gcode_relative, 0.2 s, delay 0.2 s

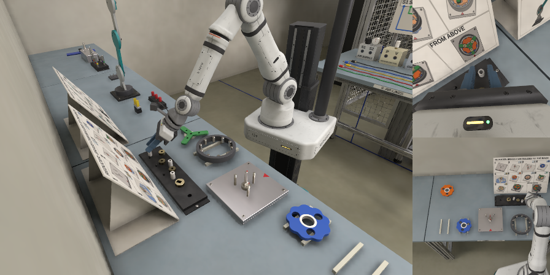R 600 -248 59, 51 -50 -70, -70 -71 0, 26. Camera 1033 436 619, -61 -55 -56, -65 76 -4

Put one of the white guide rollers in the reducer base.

G91 G1 X-0.1 Y0.1 Z-0.6
